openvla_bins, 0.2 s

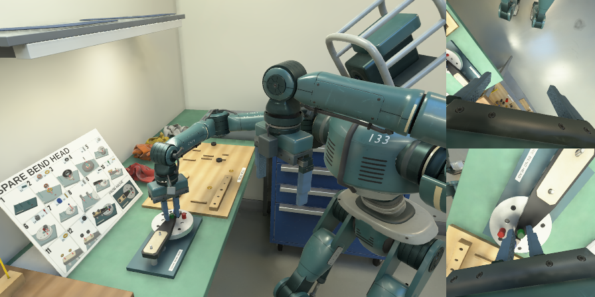R -159 204 954, 3 91 42, -86 24 -45, 22. L 114 72 619, 4 90 43, 53 35 -78, 110. Base. Camera 662, -4 -90 -43

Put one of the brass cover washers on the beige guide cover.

128 105 120 128 128 128 84 128 128 128 128 128 128 255 128 128 128
